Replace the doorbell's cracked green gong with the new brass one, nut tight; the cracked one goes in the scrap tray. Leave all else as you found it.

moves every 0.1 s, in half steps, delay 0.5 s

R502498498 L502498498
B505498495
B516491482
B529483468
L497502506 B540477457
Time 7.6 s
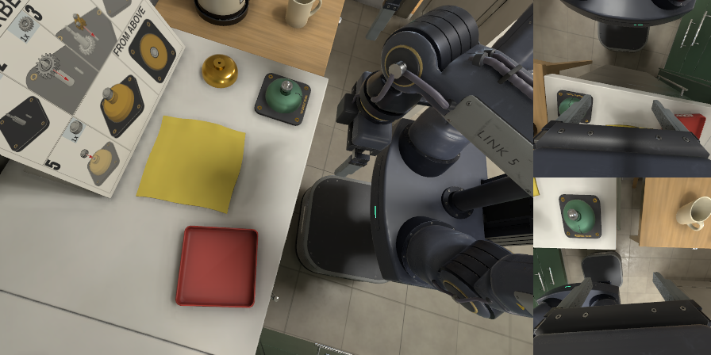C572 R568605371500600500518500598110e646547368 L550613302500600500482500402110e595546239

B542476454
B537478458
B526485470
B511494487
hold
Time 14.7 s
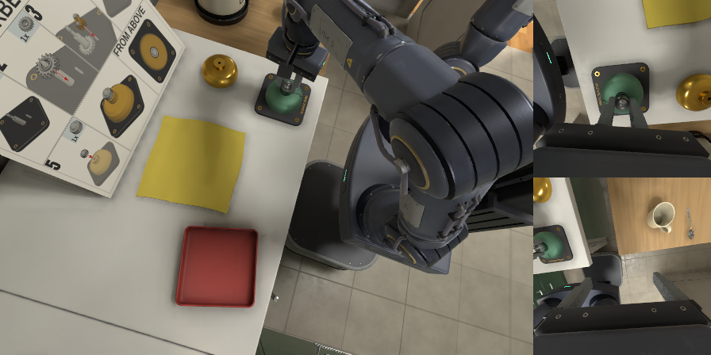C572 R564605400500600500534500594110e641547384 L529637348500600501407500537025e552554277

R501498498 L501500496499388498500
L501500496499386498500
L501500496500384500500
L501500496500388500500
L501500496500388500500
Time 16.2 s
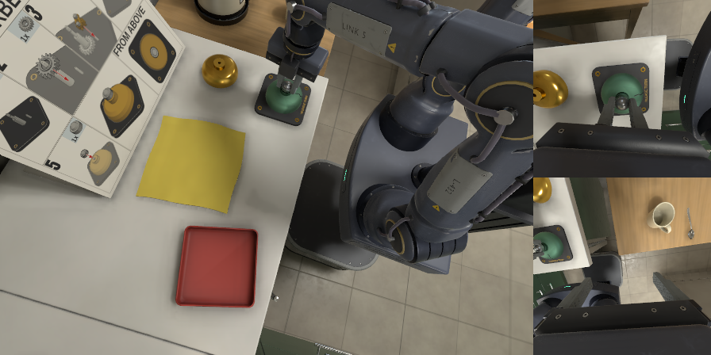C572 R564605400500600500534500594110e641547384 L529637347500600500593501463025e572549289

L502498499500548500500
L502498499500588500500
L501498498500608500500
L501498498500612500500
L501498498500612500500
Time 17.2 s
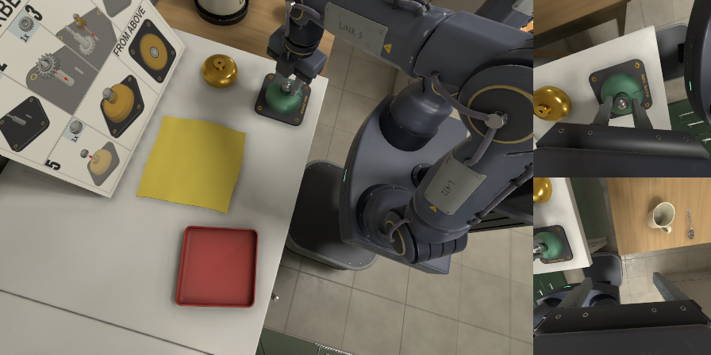C572 R564605400500600500534500594110e641547384 L528637347500600500562500422035e567549286

L501500498500612500500
L502498499501612502500
L501498498501612502500
L501498496500614500500
L501498496500614500500
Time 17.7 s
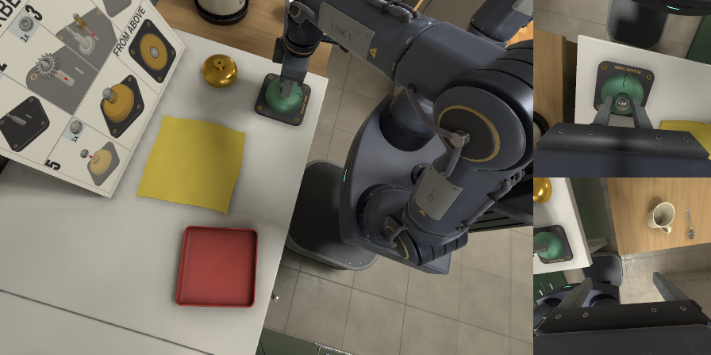C572 R564605400500600500534500594110e641547384 L528637348500600500473500404035e562550282

L501498498500612500500
L502500499500612500500
L500500500500612500500
L501500498500610500500
L501498498501610502500
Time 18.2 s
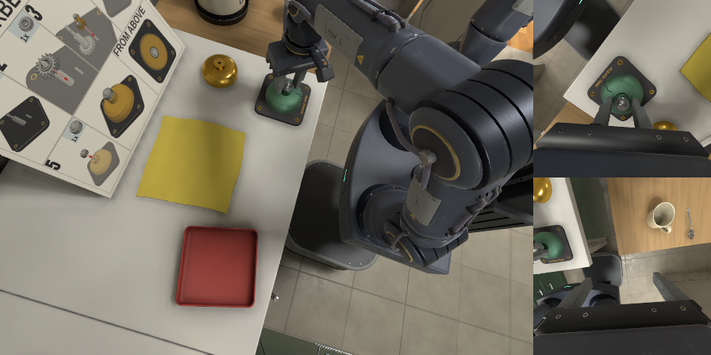C572 R564605400500600500534500594110e641547384 L528637347500600500401500486035e554553278

L501498498501614502500
L501498498500614500500
L501500498500610500500
L500500500500612500500
L502500499500612500500
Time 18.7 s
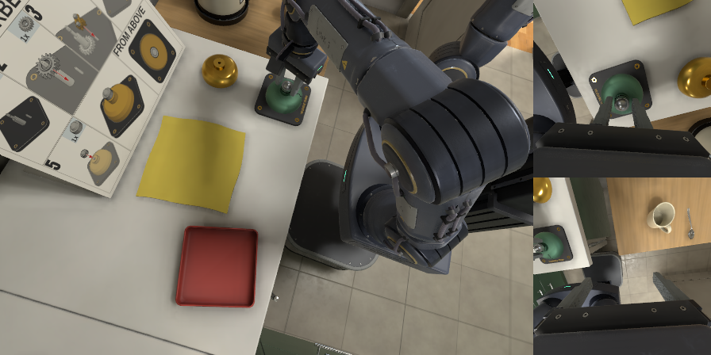C572 R564605400500600500534500594110e641547384 L528637347501600500430500571035e549555275

L504500499500604500500
L503500497500564500500
L501500498500526500500
hold
L501498498502500499466
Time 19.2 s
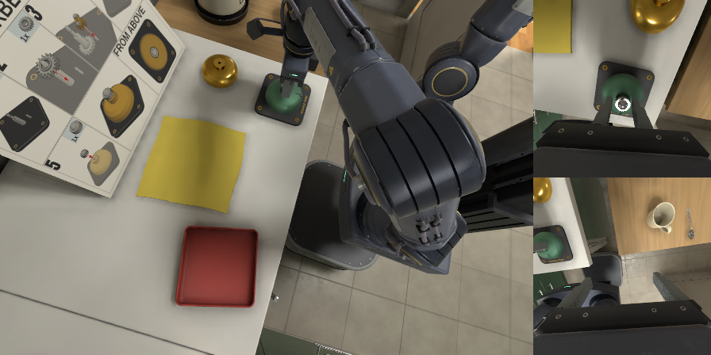C572 R564605400500600500534500594110e641547384 L528637347500600500527500596035e543559273

hold
L501498498500498500500
hold
hold
hold
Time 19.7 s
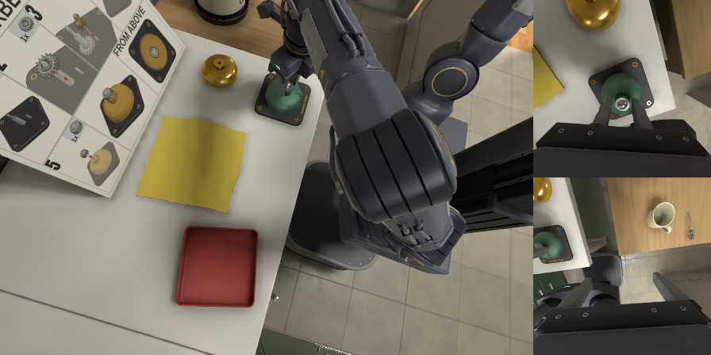C572 R564605400500600500534500594110e641547384 L529637347500600500570500571035e540561272

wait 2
L499500498500454500500
L499498498500408500500
L499498498500388500500
L499498498500388500500
L499498498500386500500
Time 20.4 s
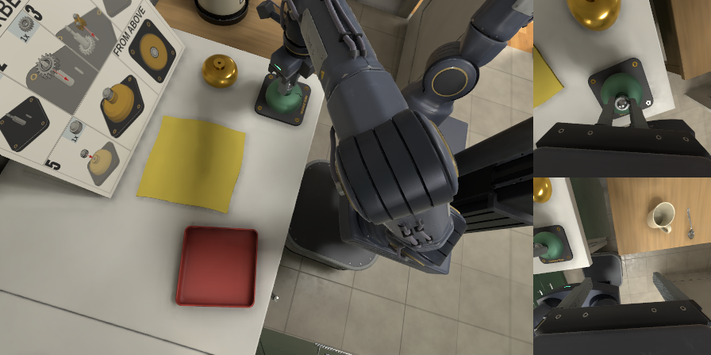C572 R564605400500600500534500594110e641547384 L529637347500600500570500572025e540561271

L499498496500388500500
L499498496500386500500
L499498496498386501500
L499498496498384501500
L499498496500386500500
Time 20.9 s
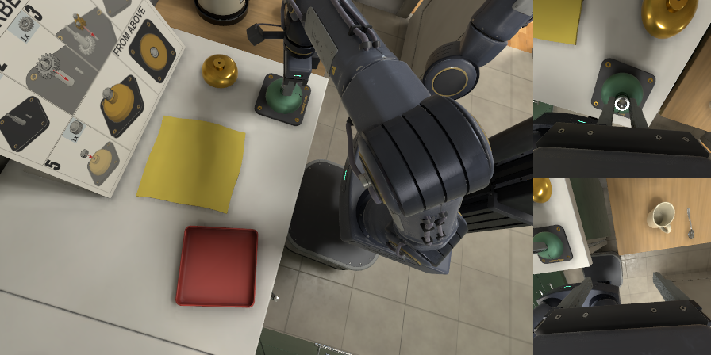C572 R564605400500600500534500594110e641547384 L529637348500600500493500600025e545558273

L499498496500386500500
L499498496499388498500
L499498496499386498500
L499498496499384498500
L501498496500386500500
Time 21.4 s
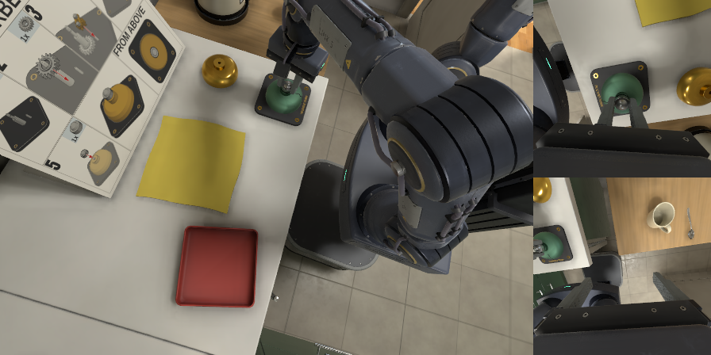C572 R564605400500600500534500594110e641547384 L528637348500600501406500533025e552554277

L501498496500388500500
L500498494500386500500
L500496494499386498500
L501498496499386498500
L501498496500386500500
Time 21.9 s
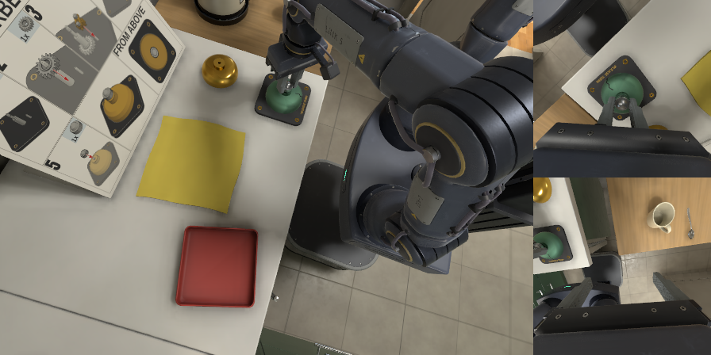C572 R564605400500600500534500594110e641547384 L528637348500600501417501444025e557552279

L501498498500386500500
L501498498500388500500
L501498498500388500500
L499498498500388500500e532498527
L499498498500386500500
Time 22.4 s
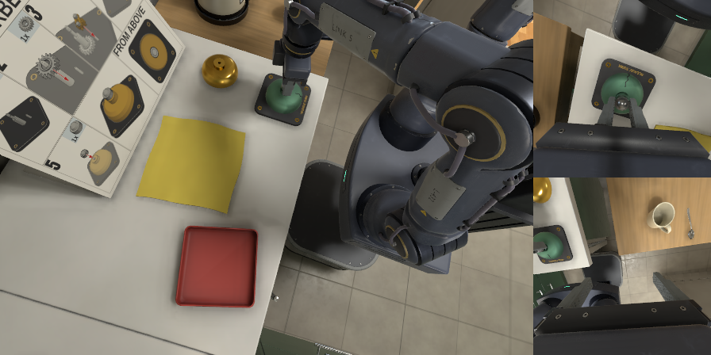C572 R564605400500600500534500594110e641547384 L528637347500600501508501400025e563550283

L499498498500394500515
L499498498500434500509
L499498498500476500500
hold
hold
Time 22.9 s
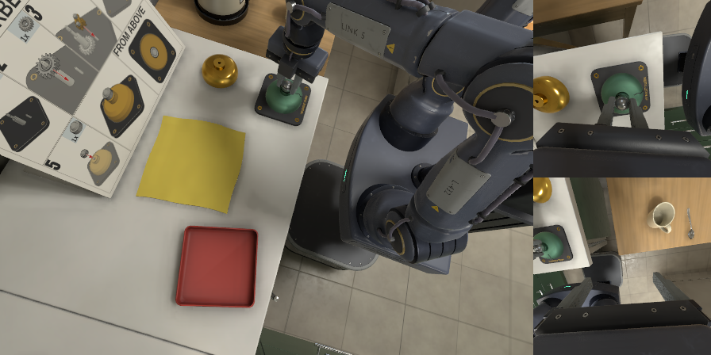C572 R564604400500600500534500594110e641547384 L529637347500600501590500457025e571549288

hold
L502498499500508500500
L502498499500548500500
L501500498500590500500
L501500496500606500500
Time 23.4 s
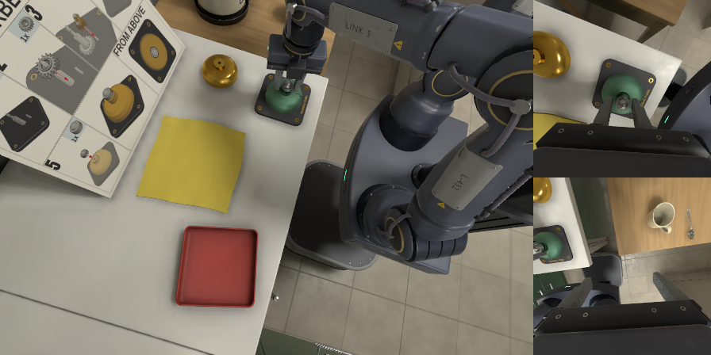C572 R564605400500600500534500594110e640547384 L528637347500600501600500496034e575549291

L501500498500612500500
L502498499500612500500
L502498499500612500500
L503498497500612500500
L503498495500612500500
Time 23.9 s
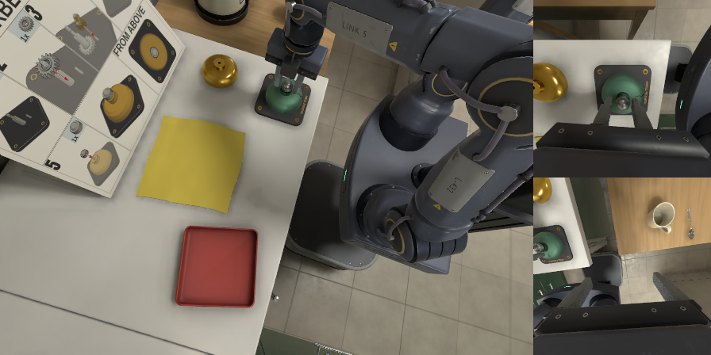C572 R564605400500600500534500594110e641547384 L528637347500600500588500453034e572549289

L501498496500612500500
L499498498500612500500
L500498500502614499500
L501500498502610499500
L501500498501610502500
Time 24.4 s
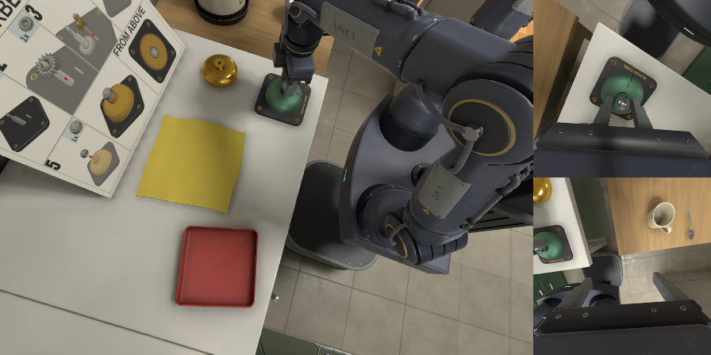C572 R564605400500600500534500594110e641547384 L529637347500600500504500400034e565549284

L501498498501612502500
L502498499500612500500
L501500498500610500500
L499500498500612500500
L501500498500614500500
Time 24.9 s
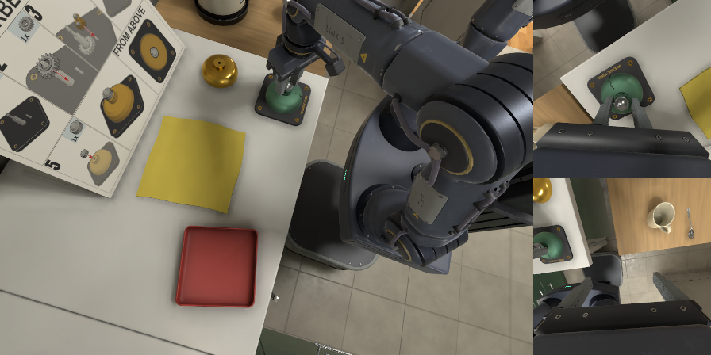C572 R564605400500600500534500594110e641547384 L528637347500600501416501447034e558551280

L502498499501612502500
L501498498501614502500
L501498498500612500500
L501500498500612500500
L501500498500612500500
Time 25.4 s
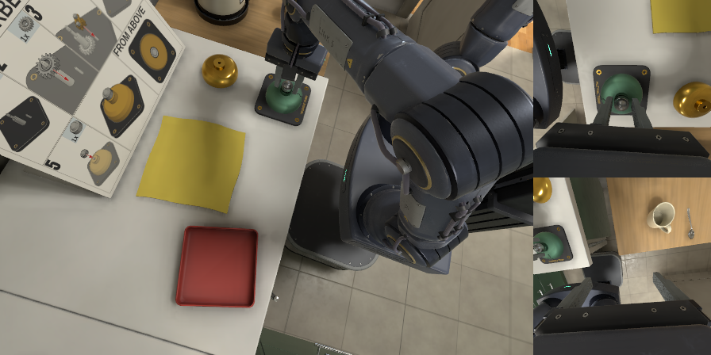C572 R564605400500600500534500594110e641547384 L528637347501600500416500555034e551554276

L502498499500614500500
L502498499500612500500
L501500498500606500500
L501500498500566500500
hold
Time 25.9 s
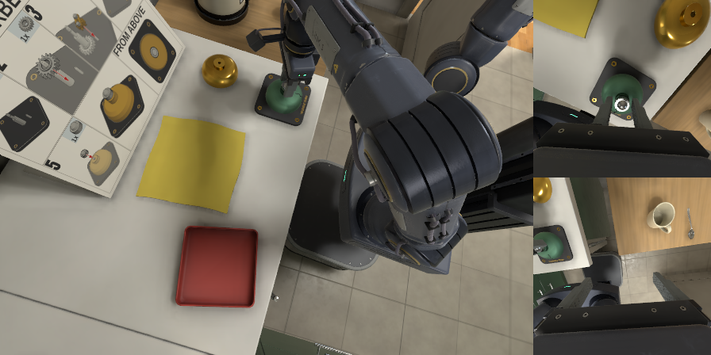C572 R564605400500600500534500594110e641547384 L528637347500600500496500600034e546557274

hold
L501498498502500499466
hold
hold
hold
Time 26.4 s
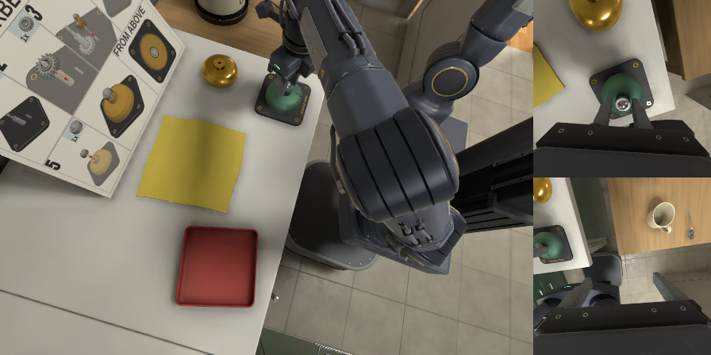C572 R564605400500600500534500594110e641547384 L528637347500600499570500571034e540561272

hold
hold
hold
hold
L501498498500452500500
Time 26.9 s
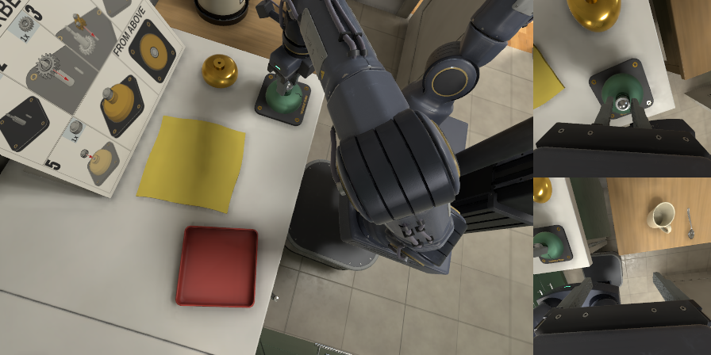C572 R564605400500600500534500594110e641547384 L529636348501600500570499571026e540561271

L501498498498406501500
L501498498498390501500
L501498498500390500500
L501498498500388500500
L501500498498386501500
L501500498498388501500
L501500498500386500500
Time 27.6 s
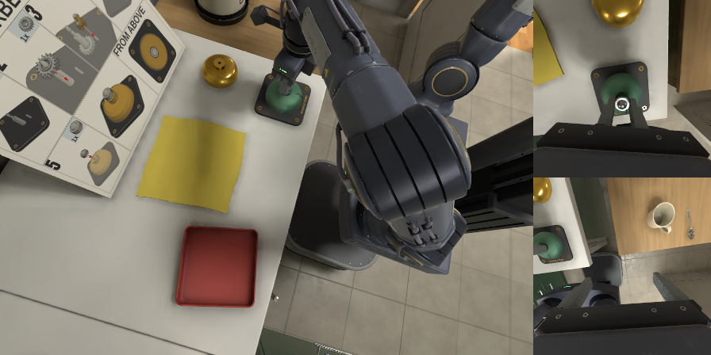C572 R564605400500600500534500594110e641547384 L528636348501600500542499591025e542559272

L501500498500390500500
L501500498500386500500
L499500498500388500500
L499500498499388498500
L499500498499386498500
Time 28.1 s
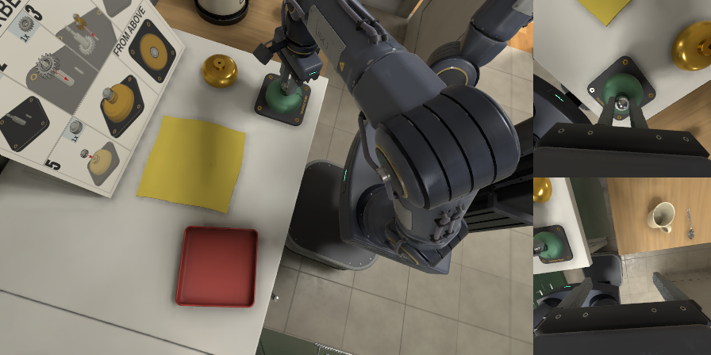C572 R564605400500600500534500594110e641547384 L528636348500600500435500576025e550555275

L499500498500388500500
L499498498500388500500
L499498498500386500500
L499498498500386500500
L499498498500386500500
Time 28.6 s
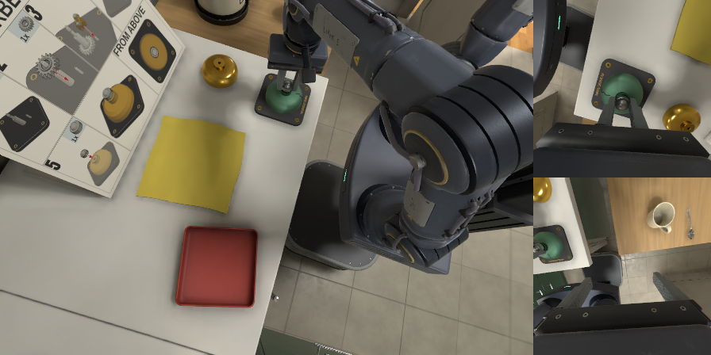C572 R564605400500600500534500594110e641547384 L528636347500600500402500481025e556552279

L499498498500390500500
L499498496500388500500
L499498496500388500500
L499498496498386501500
L499498496498390501500
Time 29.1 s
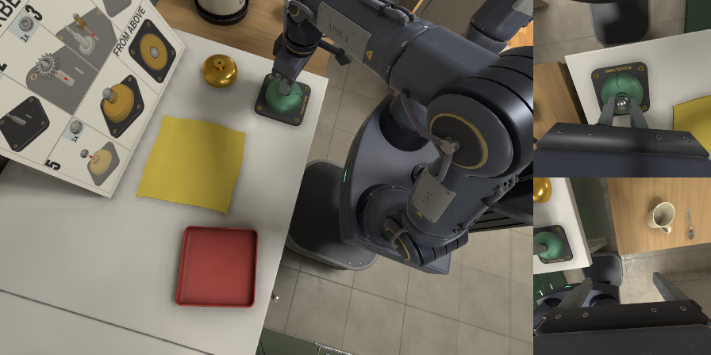C572 R564605400500600500534500594110e640547384 L528636347500600500458501409025e561550282

L499500496498388501500
L499500496498386501500
L499500496498396501515
L499500496500432500510
hold
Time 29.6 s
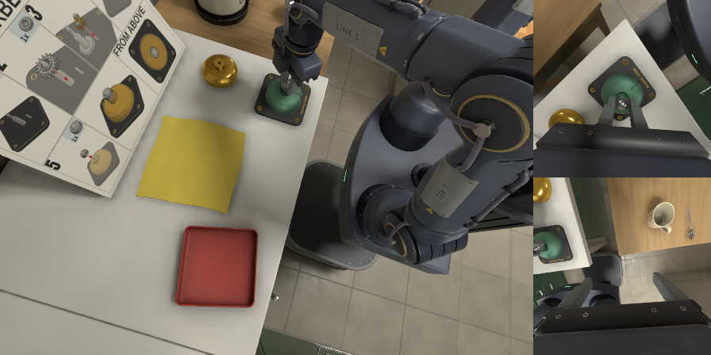C572 R564605400500600500534500594110e640547384 L529636347501600501565500424025e569549287

hold
hold
hold
L502498499498508501500
L501498498500546500500
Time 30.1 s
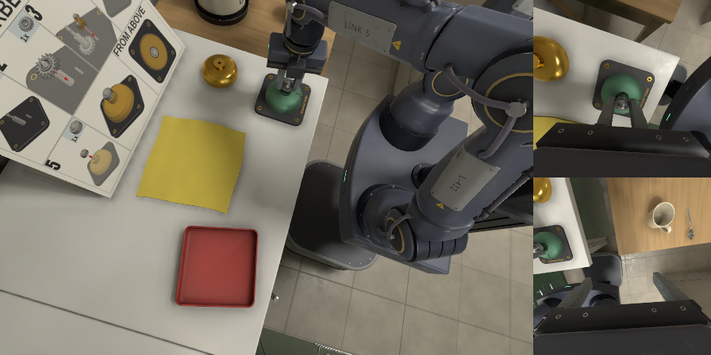C572 R564605400500600500534500594110e640547384 L528636347500600501600500494033e574549290

L501500498500588500500
L501500498501608502500
L502498499501614502500
L503498497500614500500
L501498498500612500500
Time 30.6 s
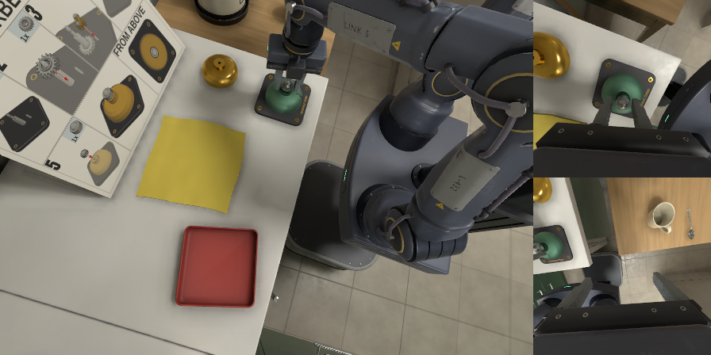C572 R564605400500600500534500594110e641547384 L528636347500600500599500489035e573549290

L501498498500612500500
L501498498500614500500
L501498498500612500500
L501498498500612500500
L502498499500612500500
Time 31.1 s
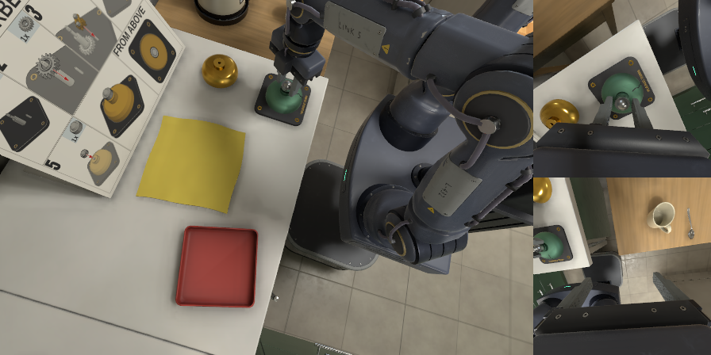C572 R564605400500600500534500594110e641547384 L528636347500600500554500416035e567549286

L500500500500612500500
L499500498500614500500
L501498498500610500500
L501498498500610500500
L502500499500614500500
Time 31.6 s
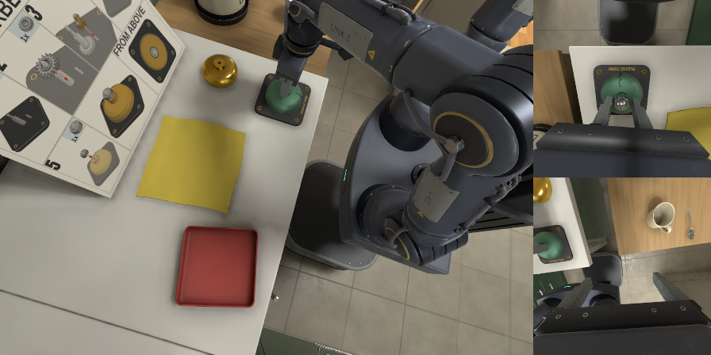C572 R564605400500600500534500594110e641547384 L528636347500600500445500416035e560551280

L501500498500614500500
L501500498500612500500
L501500498500612500500
L502500499502612501500
L502498499502614499500
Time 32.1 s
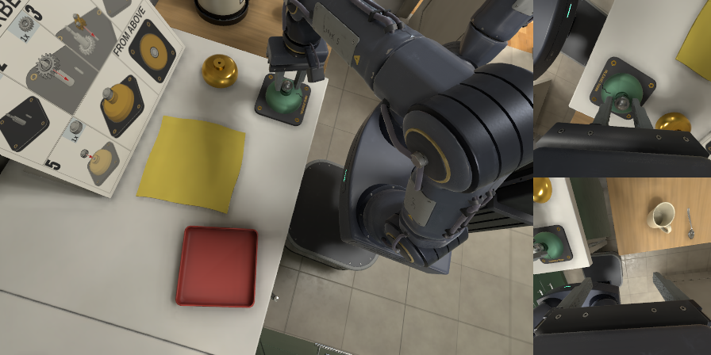C572 R564605400500600500534500594110e641547384 L528636347500600500400500495035e554553278

L501498498500614500500
L501498498501614502500
L501500498501610502500
L501500498500612500500
L502500499500604500500
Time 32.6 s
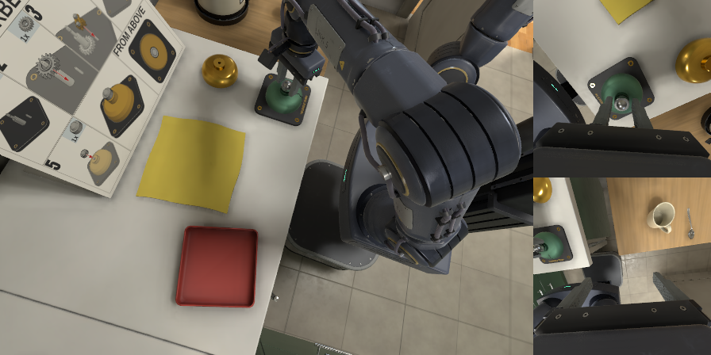C572 R564605400500600500534500594110e641547384 L528636348500600500446500584035e548556275

L502498499500566500500
L501498498500526500500
hold
L501500498500500500466
hold
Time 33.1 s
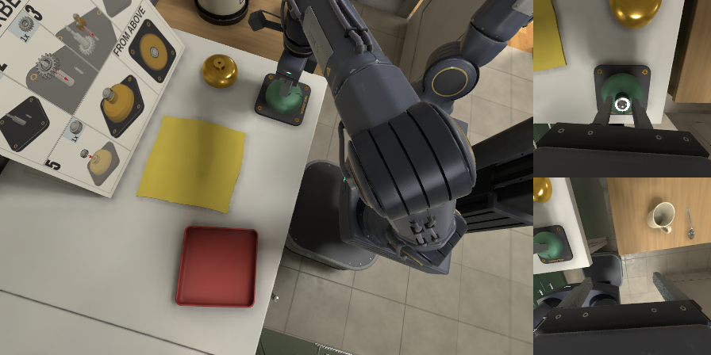C572 R564605400500600500534500594110e641547384 L528636347500600500546500589035e542560272

hold
hold
hold
hold
hold
hold
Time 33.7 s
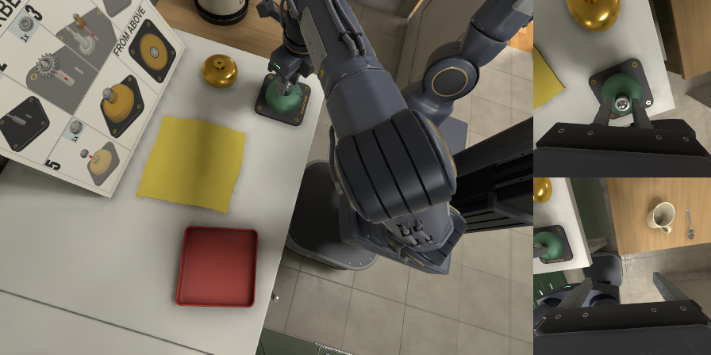C572 R564605400500600500534500594110e641547384 L528636348500600500570500571035e540561272

L499498498500452500500
L499498498500406500500
L499498498500390500500
L501498498500388500500
L501498498500386500500
L501498498500388500500
L501498498500388500500
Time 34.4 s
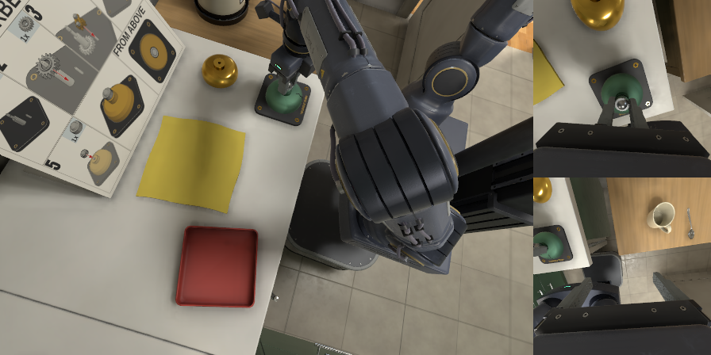C572 R564605400500600500534500594110e641547384 L528636348500600500552500586025e542560272

L499498498500390500500
L499498498500386500500
L499498498498386501500
L501498498498386501500
L501498498500386500500
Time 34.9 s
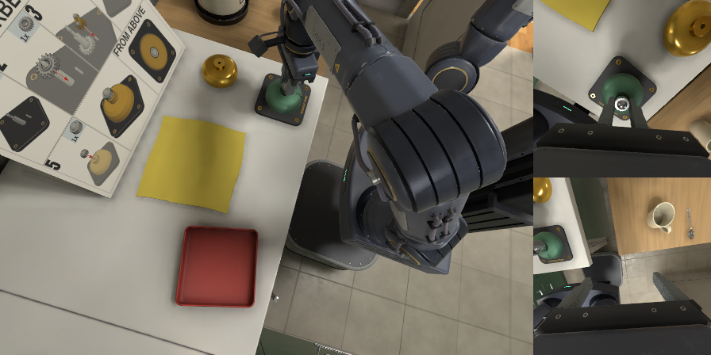C572 R564605400500600500534500594110e641547384 L528636348501600500461500592025e547556274

L501498498500388500500
L501498498500386500500
L501498498500386500500
L499498498500388500500
L499498498500390500500
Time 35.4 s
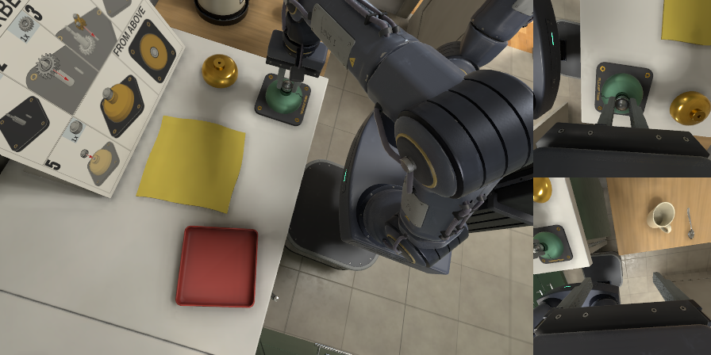C572 R564605400500600500534500594110e641547384 L528636347500600500401500513025e553553277

L499496498500390500500
L499496498500386500500
L499496498500384500500
L499496498500388500500
L499496498500390500500
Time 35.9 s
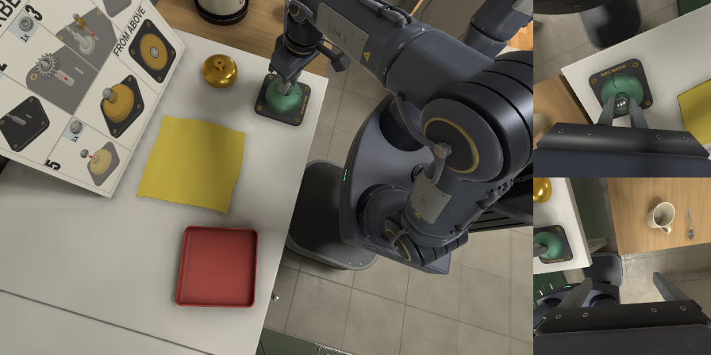C572 R564605400500600500534500594110e641547384 L528636347500600500448500415025e561550281

L499498498501388502500
L499498498501386502500
L499498498500388500500
L499498498500396500514
L501496498500434500510
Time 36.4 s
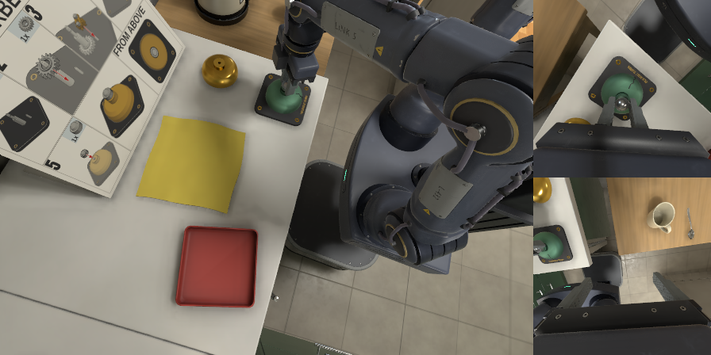C572 R564605400500600500534500594110e641547384 L529636347500600500548500412025e567549286

hold
hold
L501500498500508500500
L501500498500546500500
L501500498501588502500
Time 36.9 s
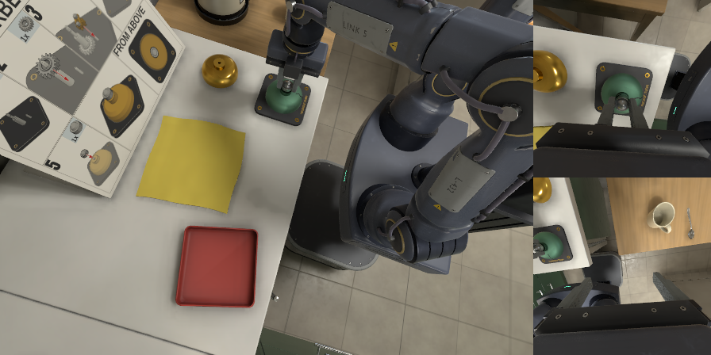C572 R564605400500600500534500594110e640547384 L529636347500600500599500485025e573549290

L501500498501610502500
L501500498500612500500
L499500498500614500500
L501500498500614500500
L501498498500612500500
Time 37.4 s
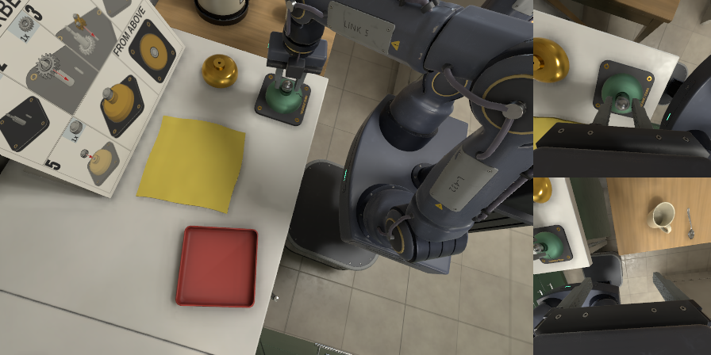C572 R564605400500600500534500594110e641547384 L528636348500600500598500482035e572549289

L501498498500612500500
L501498498500612500500
L501500498500614500500
L501500498500614500500
L501498498500610500500
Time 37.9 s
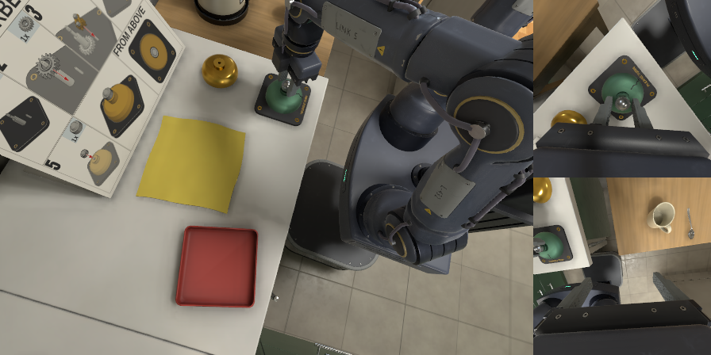C572 R564605400500600500534500594110e641547384 L528636347500600500525500403035e564550284

L503498497500610500500
L501498498502614499500
L501500498502612499500
L501500498501612502500
L502500499501612502500
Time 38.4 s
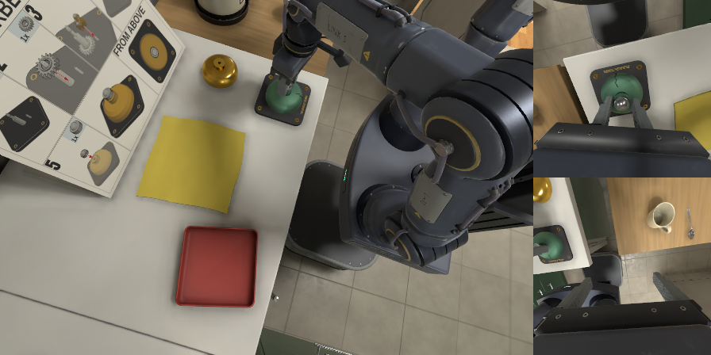C572 R564605400500600500534500594110e641547384 L528636347500600500436500423035e559551280

L502498499500612500500
L501498498500614500500
L501498498500614500500
L501498498500614500500
L501498498500612500500
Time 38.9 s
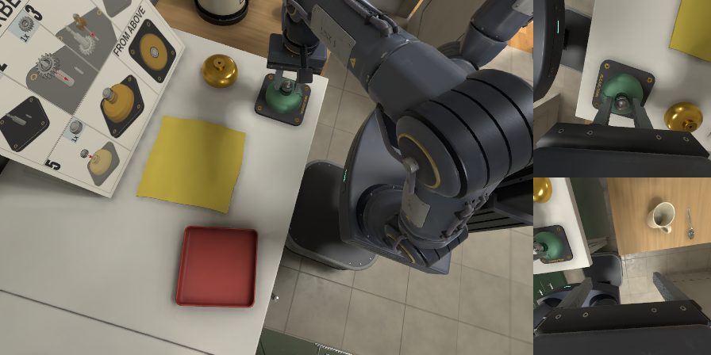C572 R564605400500600500534500594110e641547384 L528636347500600500401500517035e553553277

L501498498501610502500
L501498498501612502500
L501498498500614500500
L500500500500604500500
L500500500500566500500
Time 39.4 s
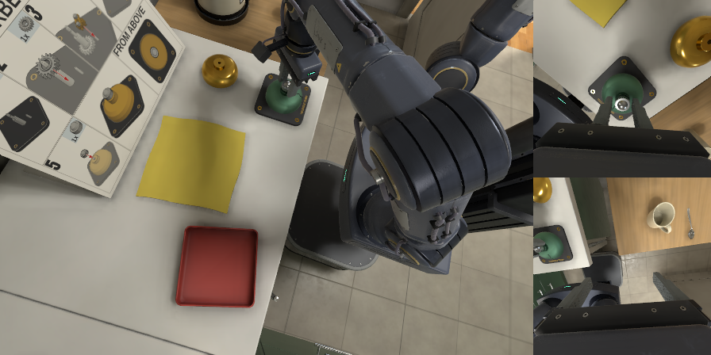C572 R564605400500600500534500594110e641547384 L528636347501600500466500594035e546557274

L502498499500526500500
hold
L501498498502500499466
L501500498
hold
